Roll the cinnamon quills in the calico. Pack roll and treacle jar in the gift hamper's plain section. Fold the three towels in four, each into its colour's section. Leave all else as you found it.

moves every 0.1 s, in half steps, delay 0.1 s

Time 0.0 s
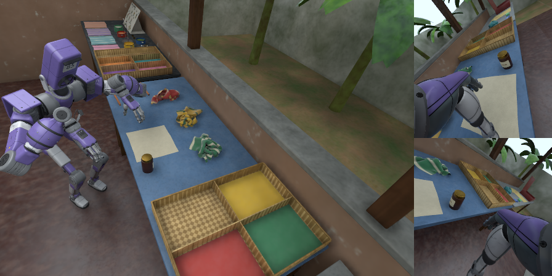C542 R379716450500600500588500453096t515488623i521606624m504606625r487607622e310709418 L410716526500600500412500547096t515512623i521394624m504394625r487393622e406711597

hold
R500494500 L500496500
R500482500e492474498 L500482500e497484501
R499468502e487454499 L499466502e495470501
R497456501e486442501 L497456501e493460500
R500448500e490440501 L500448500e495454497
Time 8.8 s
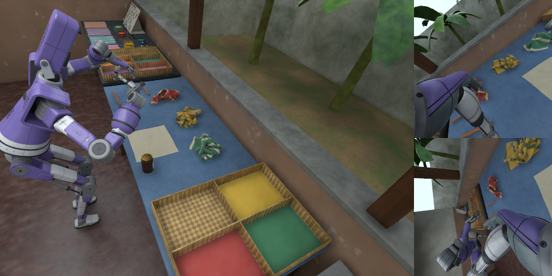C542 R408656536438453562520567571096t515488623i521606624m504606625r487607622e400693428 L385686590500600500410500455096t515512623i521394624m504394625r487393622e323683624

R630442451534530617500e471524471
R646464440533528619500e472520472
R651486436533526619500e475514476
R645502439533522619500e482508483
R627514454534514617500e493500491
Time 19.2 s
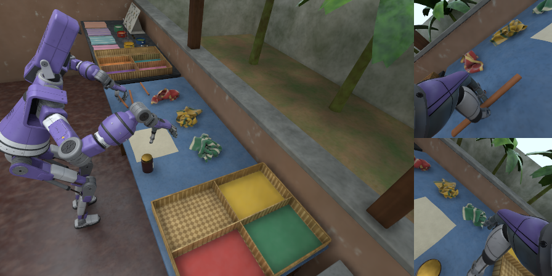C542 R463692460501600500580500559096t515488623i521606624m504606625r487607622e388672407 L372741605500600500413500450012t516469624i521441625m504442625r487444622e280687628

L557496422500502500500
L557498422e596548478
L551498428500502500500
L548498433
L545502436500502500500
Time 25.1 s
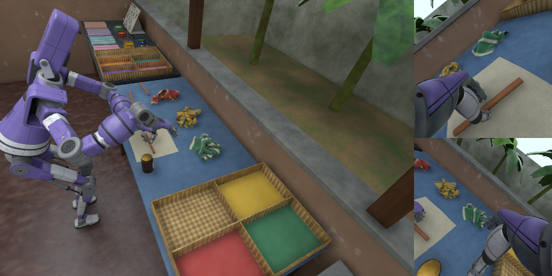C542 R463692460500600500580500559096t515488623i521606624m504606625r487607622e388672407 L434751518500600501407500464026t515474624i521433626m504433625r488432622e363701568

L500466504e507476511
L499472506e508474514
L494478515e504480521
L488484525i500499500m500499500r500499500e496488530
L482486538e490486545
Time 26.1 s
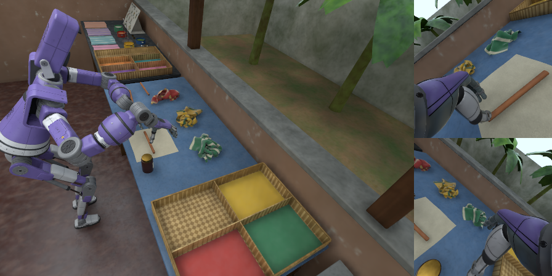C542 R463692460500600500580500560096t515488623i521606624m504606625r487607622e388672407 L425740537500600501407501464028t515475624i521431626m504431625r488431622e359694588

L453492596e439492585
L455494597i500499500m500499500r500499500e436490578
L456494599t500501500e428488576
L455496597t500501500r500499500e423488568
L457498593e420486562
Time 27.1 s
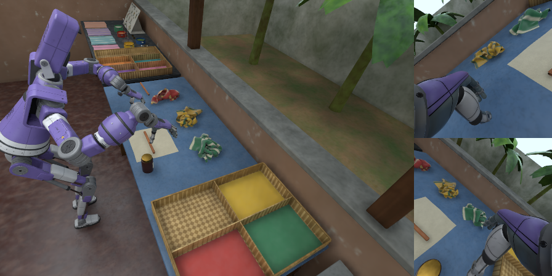C542 R464692460500600500580500560096t515488623i521606624m504606625r487607622e388672407 L402737586500600501407500465031t515476624i521430626m504430625r488429622e321688623

L455504597e415472527
L457504598
L456506599
L456506599
L457506593
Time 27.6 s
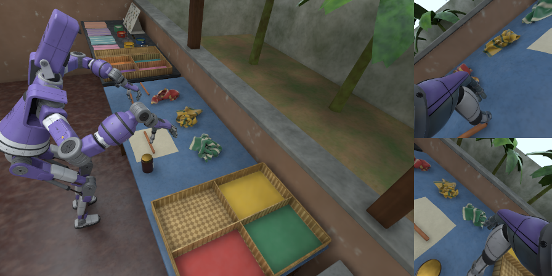C542 R463692460500600500580500560096t515488623i521606624m504606625r487607622e388672407 L390739612500600501407500465031t515476624i521430626m504430625r488429622e299682630

L458508587
L462510580
L465510575
L472510564
L478510554
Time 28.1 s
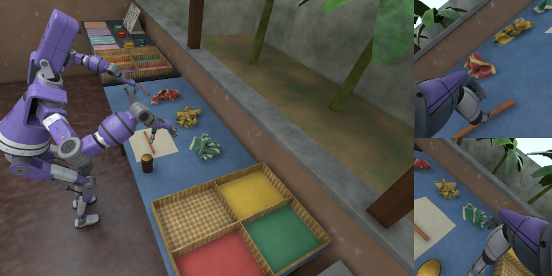C542 R463692460500600500580500560096t515488623i521606624m504606625r487607622e388672407 L380741634500600501407500464031t515476624i521430626m504430625r488429622e284679630

L483512541
L487514527
L491518516
L495520509
L497526505
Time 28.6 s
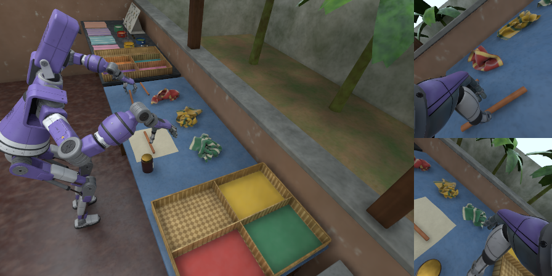C542 R463692460500600500580500559096t515488623i521606624m504606625r487607622e388672407 L376745642500600501407500464031t515476624i521430626m504430625r488429622e281678629

L498530503
L498530503e504504500
L498528503e506502501
L501522503
L502516501
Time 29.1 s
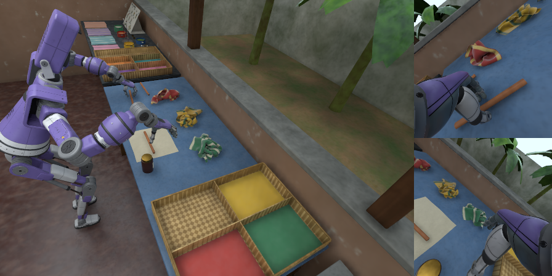C542 R463692460500600500580500560096t515488623i521606624m504606625r487607622e388672407 L376752643500600501407500464031t515476624i521430626m504430625r488429622e282680629

L500508500
hold
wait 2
L500502500t500498500i500502500m500502500r500505500
L500504500t500495499i500504499r500507500
Lt500498500r500502500
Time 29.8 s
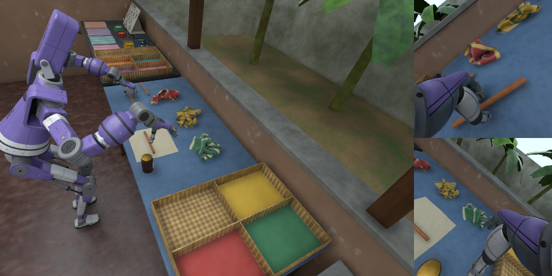C542 R463692460500600500580500559096t515488623i521606624m504606625r487607622e388672407 L376754643500600501407500464031t515476624i521430626m504430625r488430622e283680629

Lt500496500i500506500m500505500r500505500
Li500504500r500506500
Lt500496500i500504500m500505500r500506500
Lt500496500i500505500m500505500r500506500
Lt500496500m500505500r500506500
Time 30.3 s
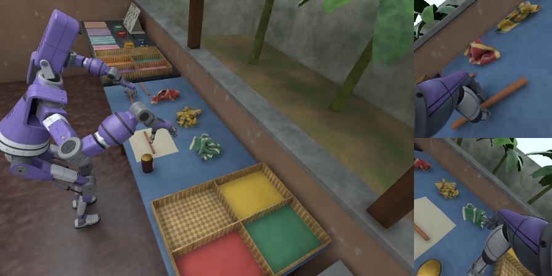C542 R463692460500600500580500560096t515488623i521606624m504606625r487607622e388672407 L376754643500600501407500464019t515471624i521437625m504436625r488439622e283680629

Lt500501500i500505500m500505500r500501500
Lt500501500i500501500m500505500
Lm499503500r500499499
Lt500492498i500503499m500500499r500502499
Lt501486497i500506498m500501499
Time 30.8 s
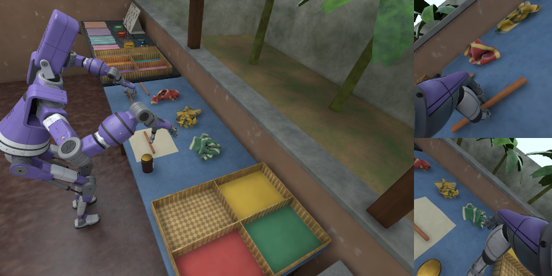C542 R463692460500600500580500559096t515488623i521606624m504606625r487607622e388672407 L376754643500600501407500464015t515472625i521441626m504442626r488441622e283680629

Lt501483495i500508497m500502498
Lt501486496m500504498
L500496500i499509497r500502499
L501488498
L502480497
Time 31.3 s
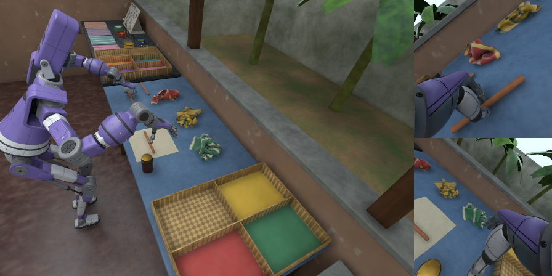C542 R463692460500600500580500559096t515488623i521606624m504606625r487607622e388672407 L376754643500600501407500464012t516468624i521441625m504441625r487442621e283680629

L500474496
L500472496
L503472495
L503476495
L501478494
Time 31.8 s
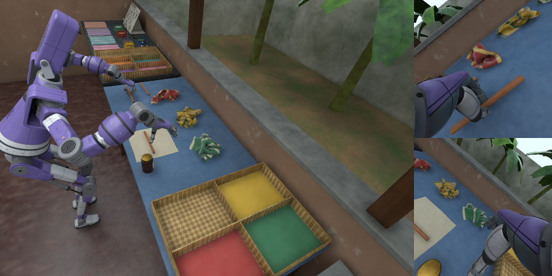C542 R463692460500600500580500559096t515488623i521606624m504606625r487607622e388672407 L376747642500600501407500464012t516468624i520441626m504441625r487443621e281679629

L503482488
L506486478
L511490465
L516492454
L521492440
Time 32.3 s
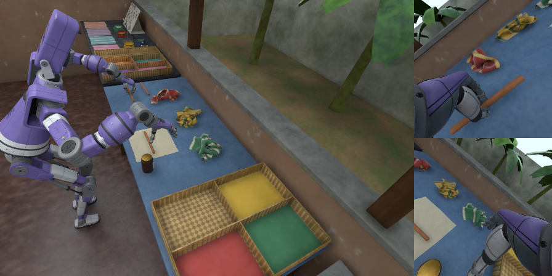C542 R463692460500600500580500559096t515488623i521606624m504606625r487607622e388672407 L378743636500600501407500464012t516468624i520441626m504441625r487443621e282678630

L524492431
L527490423t500487497e536506502
L528490417
L532490410
L532492405
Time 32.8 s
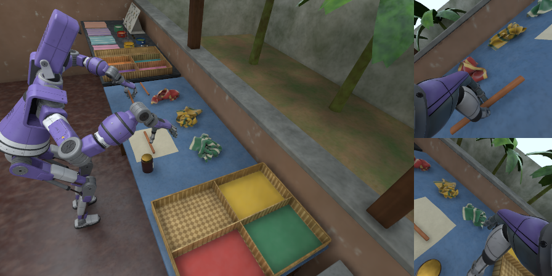C542 R463692460501600500580500559096t515488623i521606624m504606625r487607622e388672407 L384740619500600501407500464012t515469625i520441626m504441625r487443621e289680630

L533494404
L535494405e575518491
L536496407
L535498409
L532500414
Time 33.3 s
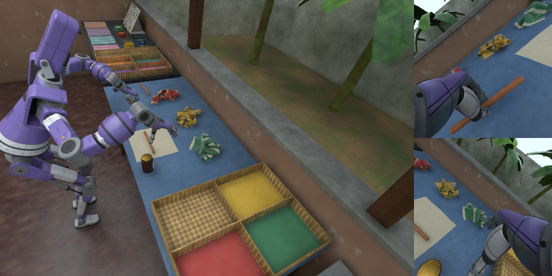C542 R463692460500600500580500559096t515488623i521606624m504606625r487607622e388672407 L393739594500600501407500464012t515469625i520441626m504441625r487443621e308686628

L531502419
L531502423e572516468
L531504423t499487496r500501500e572512464
L534504422e571514458
L535508416e574518448
